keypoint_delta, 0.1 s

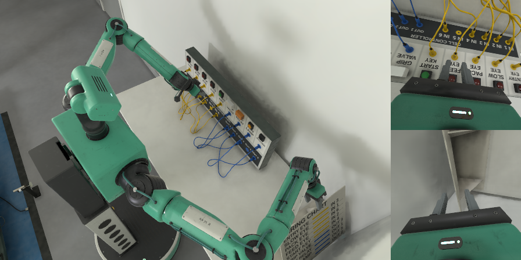R 473 1033 364, 41 85 -32, -47 50 73, 44. L 37 1078 997, 54 77 34, -54 0 84, 27. Base. Camera 2127, 0 82 57, 100 0 0

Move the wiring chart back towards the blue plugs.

R500500500 L470489492503500499504500489 B500500500
